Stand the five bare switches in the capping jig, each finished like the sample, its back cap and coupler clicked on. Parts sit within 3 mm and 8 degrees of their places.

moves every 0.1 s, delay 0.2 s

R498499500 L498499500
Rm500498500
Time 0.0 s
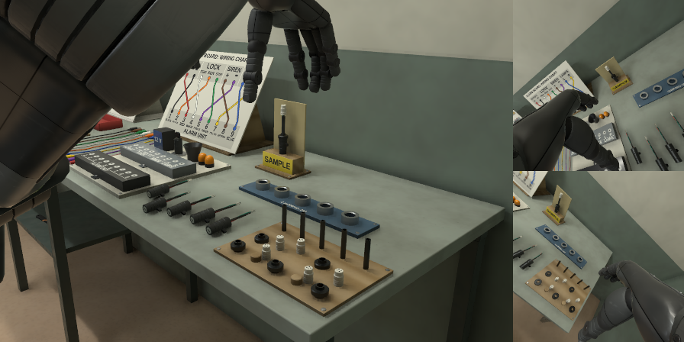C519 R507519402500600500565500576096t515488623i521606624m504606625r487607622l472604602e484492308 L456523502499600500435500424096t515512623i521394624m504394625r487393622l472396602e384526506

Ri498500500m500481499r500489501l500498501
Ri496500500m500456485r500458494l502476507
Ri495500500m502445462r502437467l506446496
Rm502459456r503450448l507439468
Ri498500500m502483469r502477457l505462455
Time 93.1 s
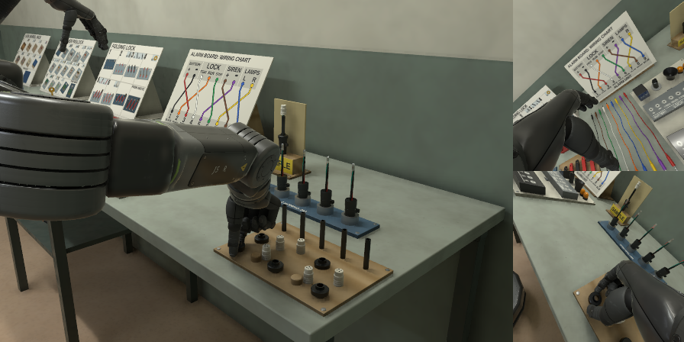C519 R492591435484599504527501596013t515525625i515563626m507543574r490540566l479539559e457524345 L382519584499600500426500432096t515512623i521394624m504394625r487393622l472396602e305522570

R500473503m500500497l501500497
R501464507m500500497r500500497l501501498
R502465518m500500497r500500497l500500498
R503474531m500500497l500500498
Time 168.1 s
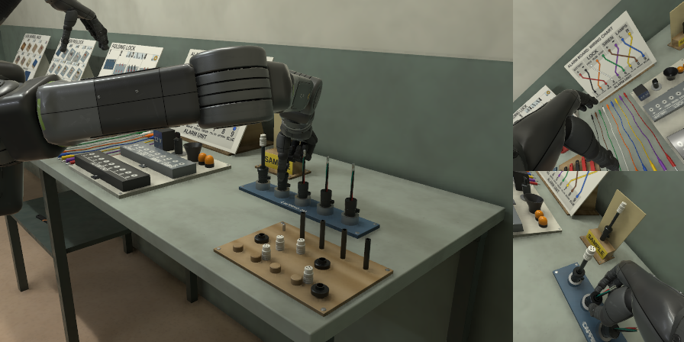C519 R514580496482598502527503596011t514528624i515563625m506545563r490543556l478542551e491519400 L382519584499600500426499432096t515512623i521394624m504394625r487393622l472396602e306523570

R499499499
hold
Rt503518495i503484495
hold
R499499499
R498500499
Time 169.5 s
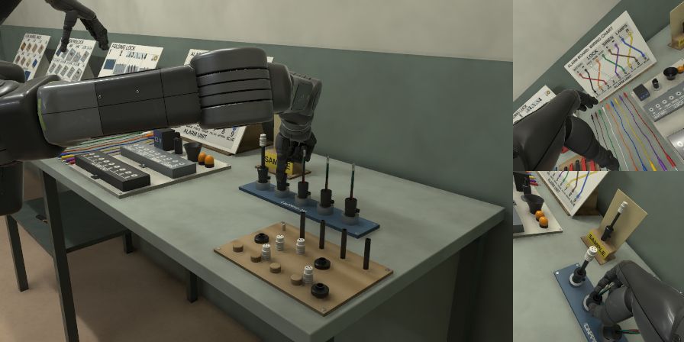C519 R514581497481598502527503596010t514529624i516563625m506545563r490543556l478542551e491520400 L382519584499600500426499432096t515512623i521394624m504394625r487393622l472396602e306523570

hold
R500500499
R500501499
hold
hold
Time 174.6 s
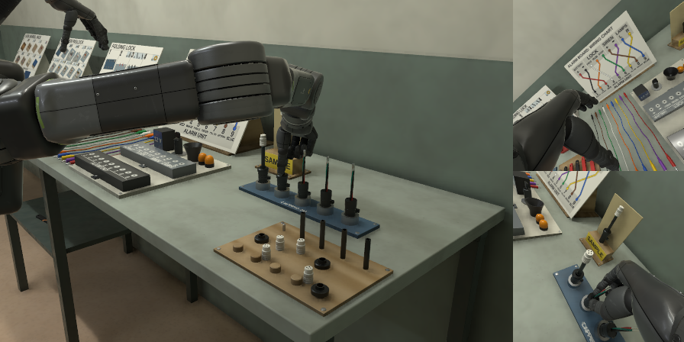C519 R514578496482598502527503596000t515535625i516558626m507544574r490540567l479539559e491518400 L382519584499600500426499432096t515512623i521394624m504394625r487393622l472396602e305522570

R499505499i500501500
Rt500501500
R499505498499500500500
R500505498
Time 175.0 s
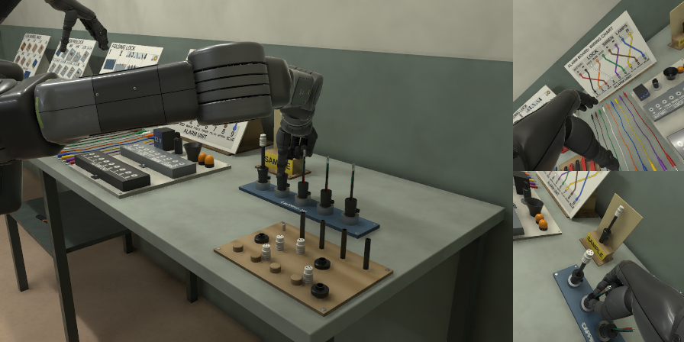C519 R514578497482598503527502596000t515535625i516557626m507544574r490540567l479539559e491518400 L382519584499600500426500432096t515512623i521394624m504394625r487393622l472396602e305522570

Rt499501499
hold
R499505498t499502499
Ri499502500
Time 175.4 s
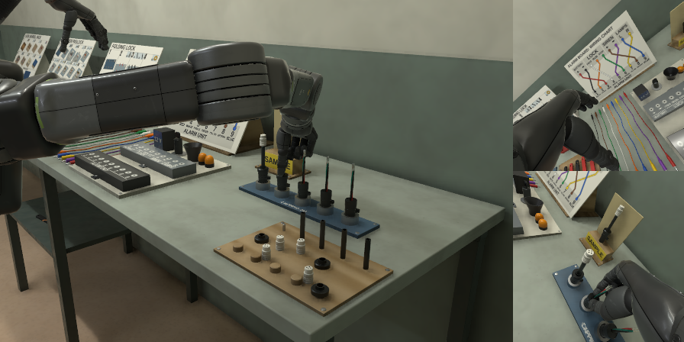C519 R514578497482598503527502596000t515535625i516557625m507544574r490540567l479539559e491519400 L382519584499600500426499432096t515512623i521394624m504394625r487393622l472396602e305522570

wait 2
Rt500503499i500498500r500500499
Rt501507498i501494498m500500497r500500497l500500498
hold
Rt501505499i501496499
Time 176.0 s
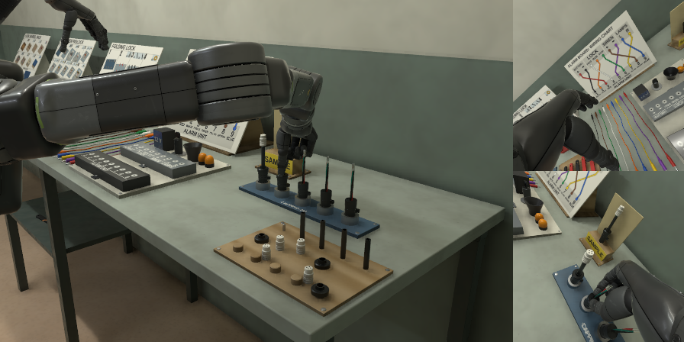C519 R514578497482598503527502596000t515535624i516558625m507544574r490540566l479539559e491519400 L382519584499600500426499432096t515512623i521394624m504394625r487393622l472396602e305522570

R499503498t500502499i500500501m500500501r500500501l500500501
R499502498t500499500i500502501m500500502r500500502l500500502
R499501498t499498500i499503500
Rt499498500i499504500
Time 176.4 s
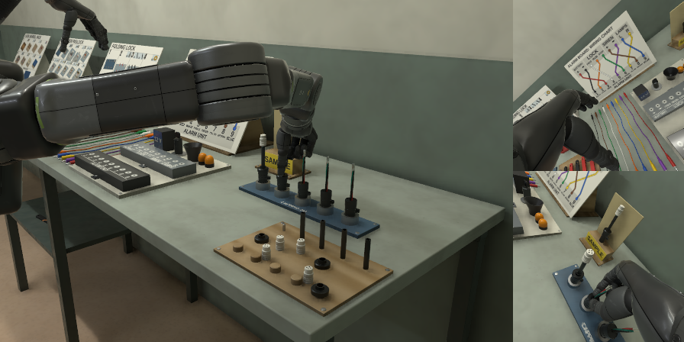C519 R514578497482598502527503596000t515536624i516555624m507544572r490540564l479539558e491519400 L382519584499600500426499432096t515512623i521394624m504394625r487393622l472396602e305522570

R499500498t500497500i499505500m500500501
Rt500494500i499509501
Rt500490500i499516501
Rt500491500i499516501
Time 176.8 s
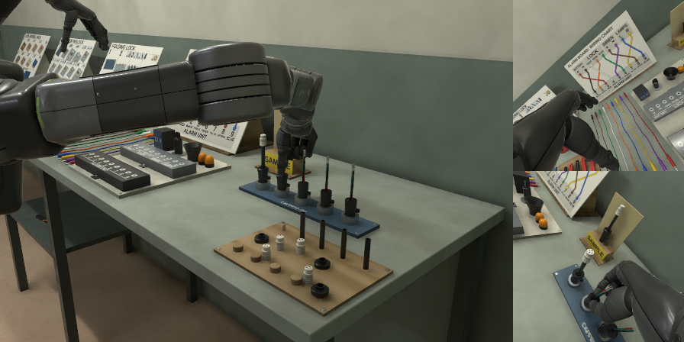C519 R514578496482598502527503596003t514533624i516558624m507544574r490540566l478539559e491518400 L382519584499600500426499432096t515512623i521394624m504394625r487393622l472396602e305522570

Ri499512500
R500499499i500501500
Ri500497500
Ri500496500
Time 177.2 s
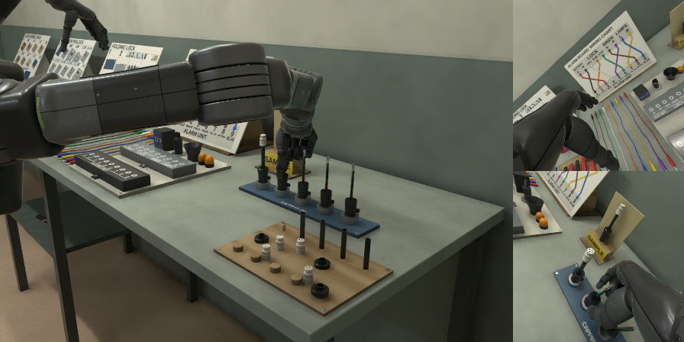C519 R514579496482598502527503596021t514523624i515575625m507544574r490540566l478539559e491518400 L382519584499600500426499432096t515512623i521394624m504394625r487393622l472396602e305522570

hold
R499500499
R499502499
R499504499
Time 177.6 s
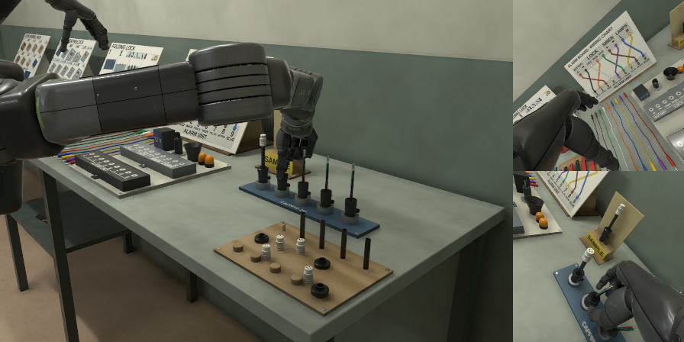C519 R514579496482598502527503596021t514522624i515572625m507544574r490540566l478539559e491519400 L382519584499600500426500432096t515512623i521394624m504394625r487393622l472396602e305522570

R500504499
R500504500
R500503500
hold
